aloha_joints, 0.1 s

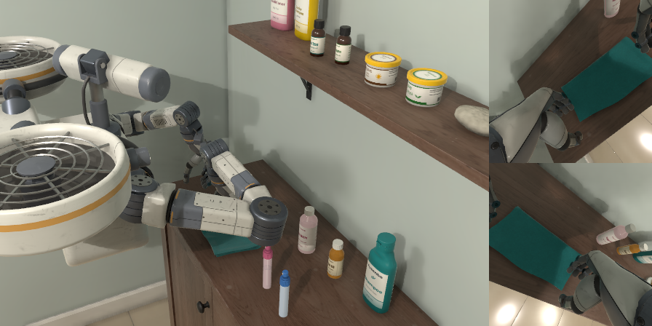R joints 78 33 -81 130 -109 101 -80, 305 -44 98, -41 5 -91, 90 -11 -42, 45, tips 15 17 124, 21 77 126, 4 77 125, -13 77 121, -28 80 109. L joints 45 54 -42 133 66 -107 56, 319 168 99, -41 5 -91, -90 10 42, 46, tips 15 -16 124, 21 -77 125, 4 -77 126, -12 -78 122, -28 -79 109. Torso joints 530. Camera -138 -1078 936, 38 77 -51, 90 -45 0
[0.792, 0.939, -0.730, 2.325, 1.158, -1.865, 0.970, 0.48, 0.015, -0.016, 0.124, 0.021, -0.077, 0.125, 0.004, -0.077, 0.126, -0.012, -0.078, 0.122, -0.028, -0.079, 0.109, 1.356, 0.578, -1.409, 2.261, -1.900, 1.758, -1.401, 0.47, 0.015, 0.017, 0.124, 0.021, 0.077, 0.126, 0.004, 0.077, 0.125, -0.013, 0.077, 0.121, -0.028, 0.080, 0.109, 0.530]

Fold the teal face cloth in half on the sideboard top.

[1.045, 0.917, -0.831, 2.204, 1.302, -1.882, 0.970, 0.48, 0.015, -0.016, 0.124, 0.021, -0.077, 0.126, 0.004, -0.077, 0.126, -0.012, -0.078, 0.122, -0.028, -0.079, 0.109, 1.496, 0.590, -1.373, 2.158, -1.748, 1.751, -1.497, 0.48, 0.015, 0.017, 0.125, 0.021, 0.078, 0.126, 0.004, 0.078, 0.126, -0.013, 0.077, 0.121, -0.029, 0.079, 0.110, 0.530]
